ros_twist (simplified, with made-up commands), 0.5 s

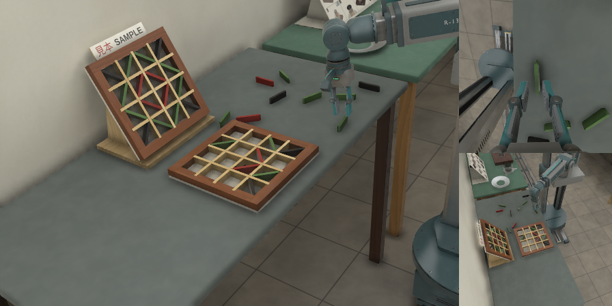R 291 -376 57, -2 10 -99, 15 -98 -10, 24. Camera 1592 309 910, -63 -54 -56, -61 79 -9

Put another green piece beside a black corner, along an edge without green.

twist: {linear: {x: 0.000, y: 0.002, z: -0.047}, angular: {x: 0.00, y: 0.00, z: 0.00}}
gripper: {position: 0.024}
